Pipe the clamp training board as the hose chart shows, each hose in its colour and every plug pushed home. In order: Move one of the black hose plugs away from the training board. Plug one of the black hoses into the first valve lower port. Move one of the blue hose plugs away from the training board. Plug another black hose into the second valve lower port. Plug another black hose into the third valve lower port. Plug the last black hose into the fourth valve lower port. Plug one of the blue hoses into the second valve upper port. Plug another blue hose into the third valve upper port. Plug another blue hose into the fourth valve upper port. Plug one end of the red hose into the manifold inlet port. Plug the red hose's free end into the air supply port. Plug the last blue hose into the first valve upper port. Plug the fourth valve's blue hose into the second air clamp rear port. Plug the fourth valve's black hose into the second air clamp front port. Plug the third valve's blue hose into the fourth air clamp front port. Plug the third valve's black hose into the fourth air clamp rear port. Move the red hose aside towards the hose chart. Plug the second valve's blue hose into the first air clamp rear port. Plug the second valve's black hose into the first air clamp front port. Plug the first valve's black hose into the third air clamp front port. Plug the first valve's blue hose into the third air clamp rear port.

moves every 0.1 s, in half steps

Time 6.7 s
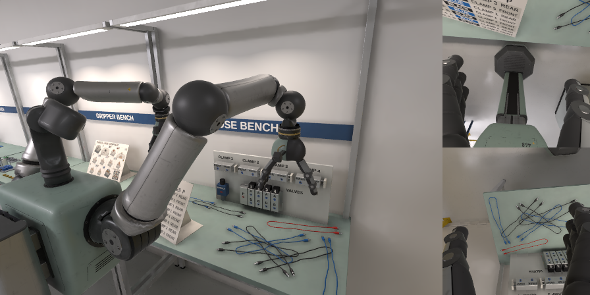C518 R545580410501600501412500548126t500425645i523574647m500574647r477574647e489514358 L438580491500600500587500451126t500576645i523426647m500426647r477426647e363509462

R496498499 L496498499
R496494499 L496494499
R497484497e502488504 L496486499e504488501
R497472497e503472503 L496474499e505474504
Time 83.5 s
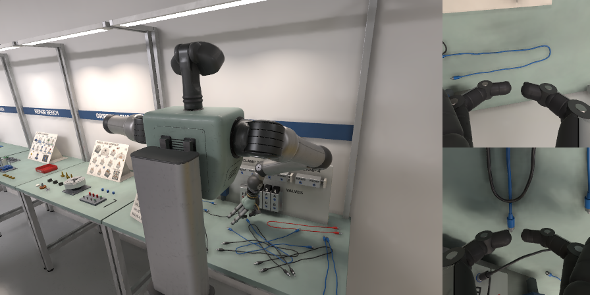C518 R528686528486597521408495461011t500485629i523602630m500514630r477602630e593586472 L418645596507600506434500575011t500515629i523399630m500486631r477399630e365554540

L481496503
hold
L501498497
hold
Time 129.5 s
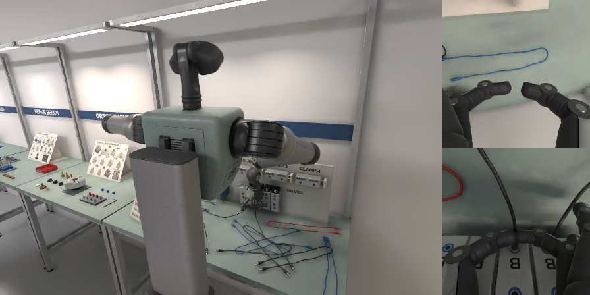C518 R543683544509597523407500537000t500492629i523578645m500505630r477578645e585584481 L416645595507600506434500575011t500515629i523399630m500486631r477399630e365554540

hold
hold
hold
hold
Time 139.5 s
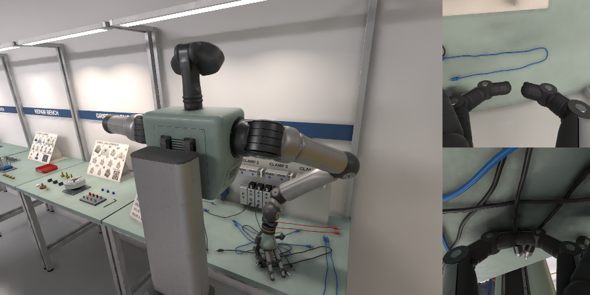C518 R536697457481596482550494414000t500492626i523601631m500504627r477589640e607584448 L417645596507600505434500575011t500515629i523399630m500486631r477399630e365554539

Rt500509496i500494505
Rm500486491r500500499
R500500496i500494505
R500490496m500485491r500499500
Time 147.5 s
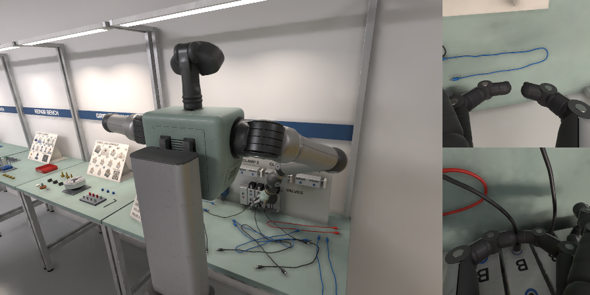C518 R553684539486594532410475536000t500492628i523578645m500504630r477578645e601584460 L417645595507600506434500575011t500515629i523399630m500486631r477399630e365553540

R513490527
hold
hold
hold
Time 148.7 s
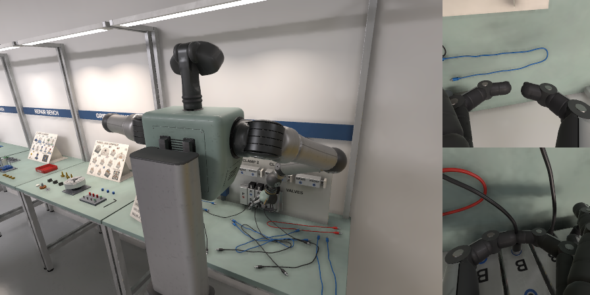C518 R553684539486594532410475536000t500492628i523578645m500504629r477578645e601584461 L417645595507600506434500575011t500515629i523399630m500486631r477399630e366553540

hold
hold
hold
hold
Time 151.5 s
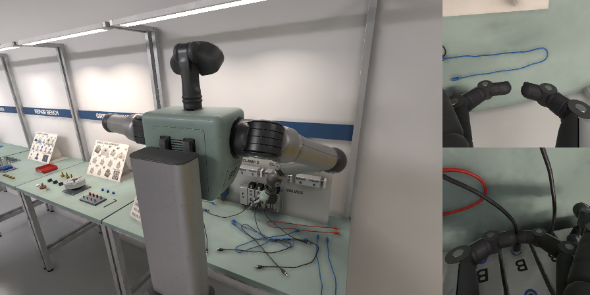C518 R553684539486594532410475536000t500492628i523578645m500504629r477578645e601584461 L417645595507600506434500575011t500515629i523399630m500486631r477399630e366553540

hold
hold
hold
hold
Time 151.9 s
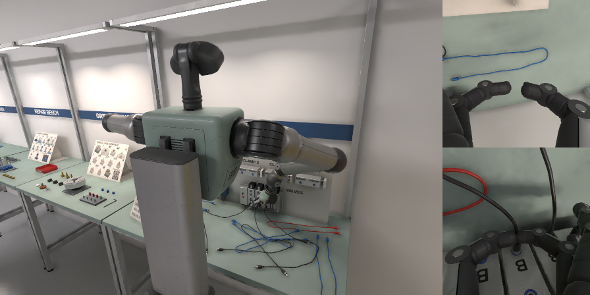C518 R553684539486594532410475536000t500492628i523578645m500504629r477578645e601584461 L417645595507600506434500575011t500515629i523399630m500486631r477399630e366553540

hold
hold
hold
hold
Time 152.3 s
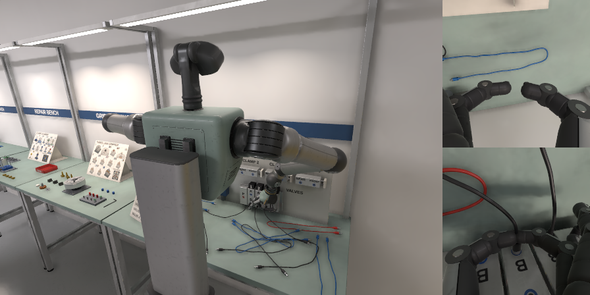C518 R553684539486594532410475536000t500492628i523578645m500504629r477578645e601584461 L417645595507600506434500575011t500515629i523399630m500486631r477399630e366553540

hold
hold
hold
hold
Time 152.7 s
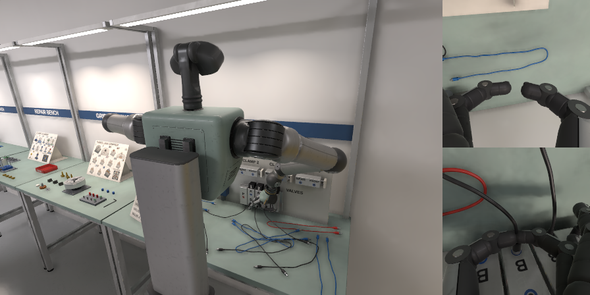C518 R553684539486594532410475536000t500492628i523578645m500504629r477578645e601584461 L417645595507600506434500575011t500515629i523399630m500486631r477399630e366553540

hold
hold
hold
hold
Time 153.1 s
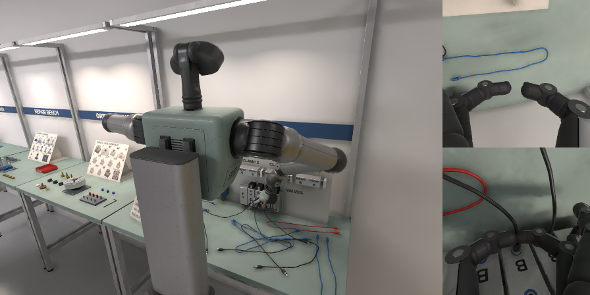C518 R553684539486594532410475536000t500492628i523578645m500504629r477578645e601584461 L417645595507600506434500575011t500515629i523399630m500486631r477399630e366553540

hold
hold
hold
hold
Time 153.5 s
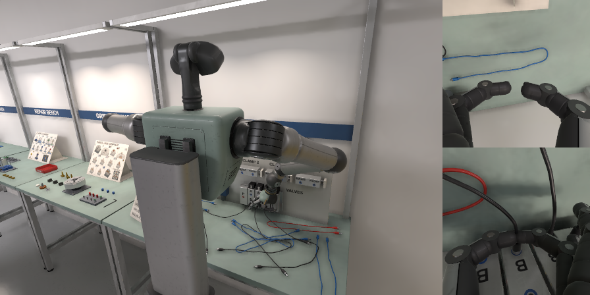C518 R553684539486594532410475536000t500492628i523578645m500504629r477578645e601584461 L417645595507600506434500575011t500515629i523399630m500486631r477399630e366553540

hold
hold
hold
hold
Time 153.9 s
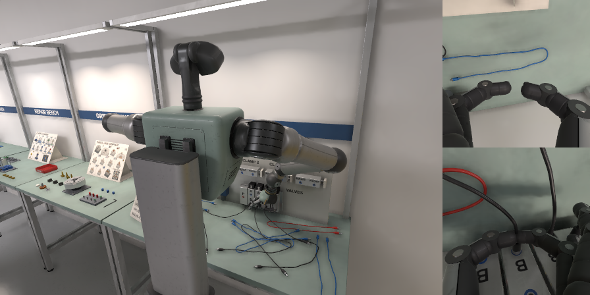C518 R553684539486594532410475536000t500492628i523578645m500504629r477578645e601584461 L417645595507600506434500575011t500515629i523399630m500486631r477399630e366553540

hold
hold
hold
hold
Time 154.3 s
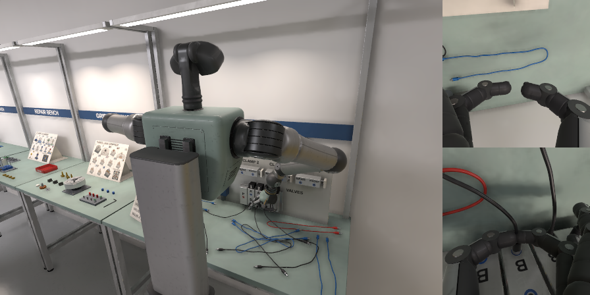C518 R553684539486594532410475536000t500492628i523578645m500504629r477578645e601584461 L417645595507600506434500575011t500515629i523399630m500486631r477399630e366553540

hold
hold
hold
hold
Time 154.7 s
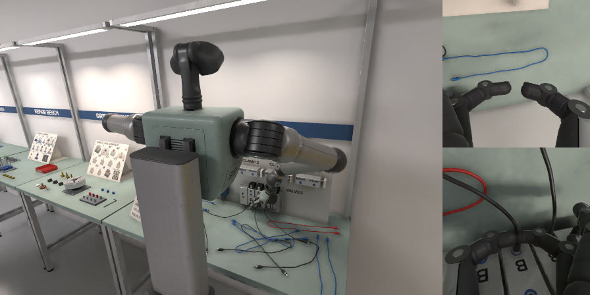C518 R553684539486594532410475536000t500492628i523578645m500504629r477578645e601584461 L417645595507600506434500575011t500515629i523399630m500486631r477399630e366553540

hold
hold
hold
hold
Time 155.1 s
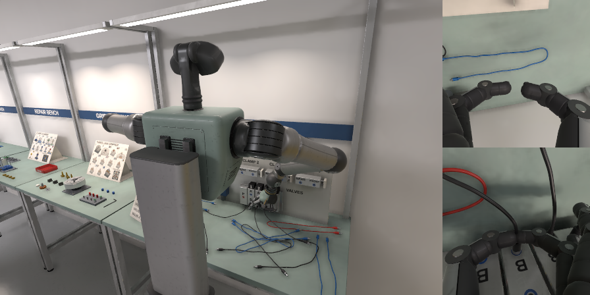C518 R553684539486594532410475536000t500492628i523578645m500504629r477578645e601584461 L417645595507600506434500575011t500515629i523399630m500486631r477399630e366553540

hold
hold
hold
R506490511e503488505
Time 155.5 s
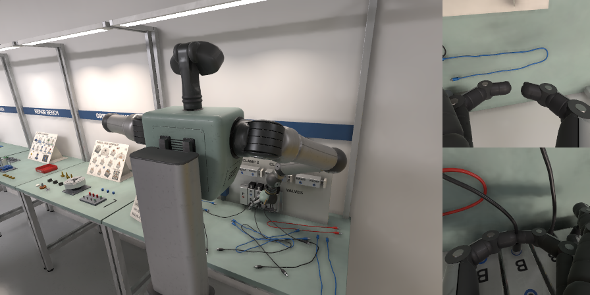C518 R553684539486594532410475536000t500492628i523578645m500504629r477578645e601584461 L417645595507600506434500575011t500515629i523399630m500486631r477399630e366553540

R501490497t500511493
R500492496t500507495i500507497m500488492r500506497
Rt500499499i500517491m500500498r500515491
Rt500493501i500519489m500508501r500519489
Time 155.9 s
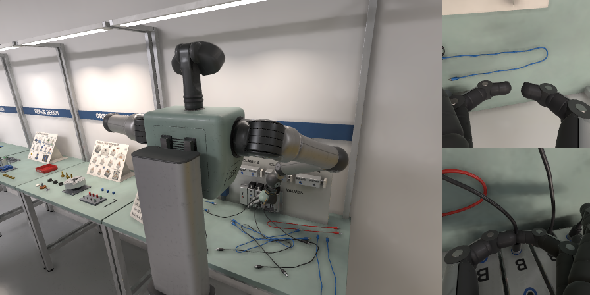C518 R553684538487593533410474536000t500492628i523585642m500504630r477583642e602583460 L417645596507600505434500575011t500515629i523399630m500486631r477399630e365553540

Rt500492501i500515490m500510501r500516489
Rt500493501i500510492m500509501r500512491
R501498497t500495500r500505496
Rt500499500i500504496m500501500
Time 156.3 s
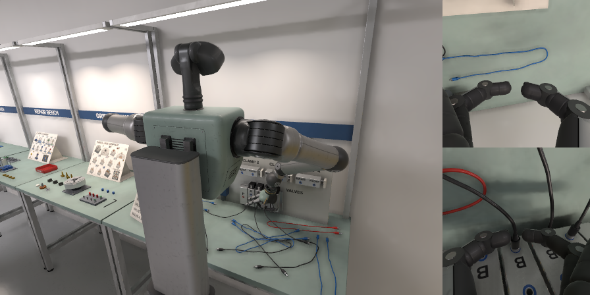C518 R553683538487593533410474536013t500484629i523601631m500515631r477601631e602583460 L417645596507600505434500575011t500515629i523399630m500486631r477399630e365553539

R500498496i500502498r500503497
R496488488
R492478481t500501500r500501499
R488466474
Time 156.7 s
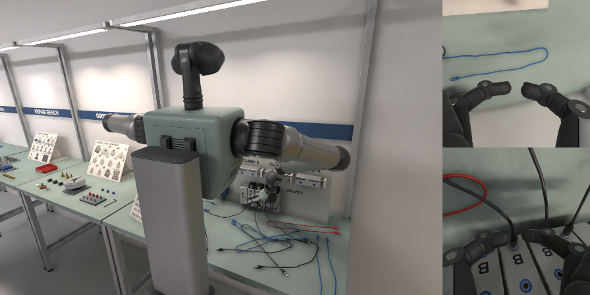C518 R551680536487593533410474536012t500484629i523602629m500514631r477603629e603582459 L417645596507600505434500575011t500515629i523399630m500486631r477399630e365553539

R486456466500496500500
R485456460499486498500
R487462455499474498500
R491476459499466498500
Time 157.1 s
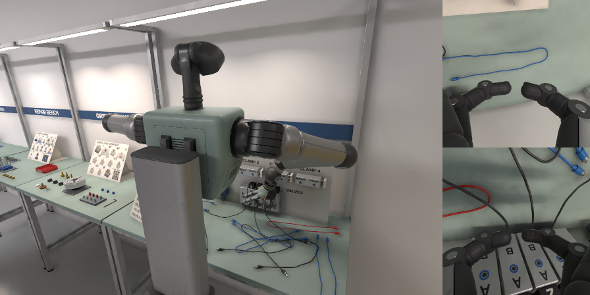C518 R548671527483594531406475523012t500485629i523602629m500514631r477603629e607578454 L417645596507600505434500575011t500515629i523399630m500486631r477399630e365553539

R497486465499464498500
R500492470499464498500
R499496473499464498500
R500498475499464498500e506484499
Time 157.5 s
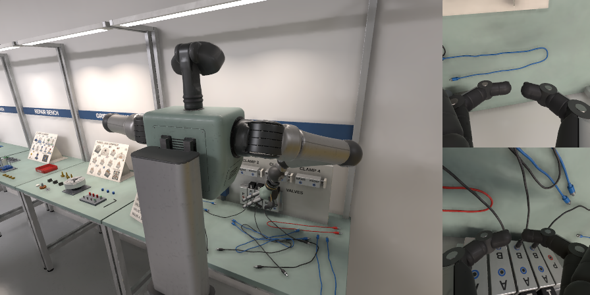C518 R547670521477594525403477497012t500485629i523602629m500514631r477603629e609575452 L417645596507600505434500575011t500515629i523399630m500486631r477399630e365553539

R501500477502464499500
R502502478502464499500
R504502478499464498500
R504502478501466497500
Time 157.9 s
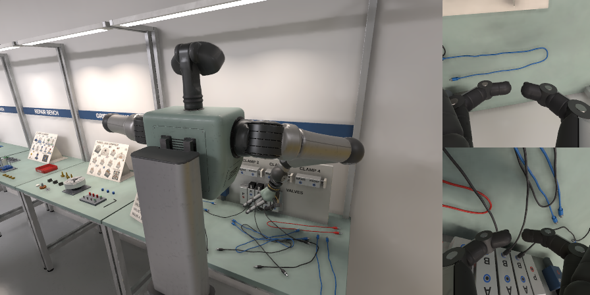C518 R548671517472594519407479470012t500485629i523602629m500514631r477603629e610572451 L417645596507600505434500575011t500515629i523399630m500486631r477399630e365553539

R502502478501466497500
R504502478502464499500
R504504478502464499500
R504504478501464497500
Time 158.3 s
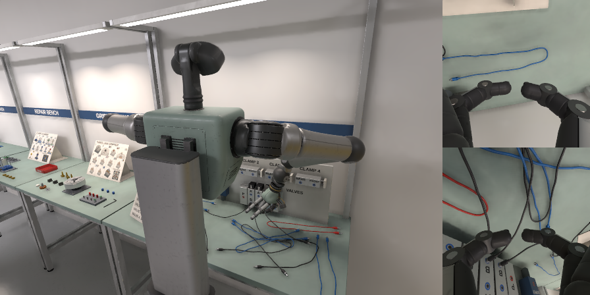C518 R548672512470595512418480446012t500485629i523602629m500514631r477603629e611571451 L417645596507600505434500575011t500515629i523399630m500486631r477399630e365553539

R504504478501464497500
R503504476502466499500e499490510
R502504474502466499500e499490510
R503502476502464499500e499490510
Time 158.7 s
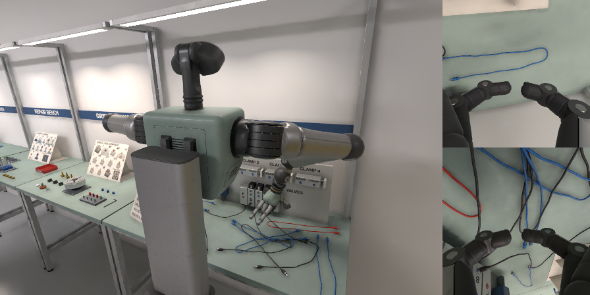C518 R549673507469595505436482426012t500485629i523602629m500514631r477603629e611569452 L417645596507600505434500575011t500515629i523399630m500486631r477399630e365553539

R505504475502464499500
R505504472502464499500
R504504470503464501500
R504502470503466501500
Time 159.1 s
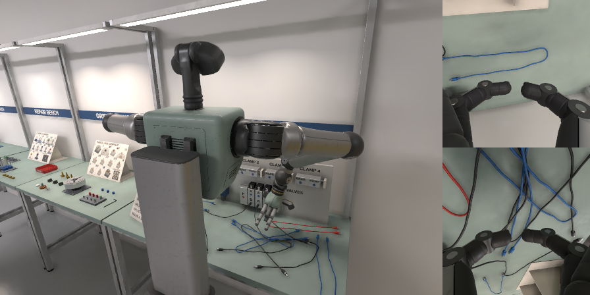C518 R549674502468595497459484410012t500485629i523602629m500514631r477603629e611568453 L417645596507600505434500575011t500515629i523399630m500486631r477399630e365553539

R503504469502466499500
R501504465504464500500
R501504461504464500500
R504502457503466501500
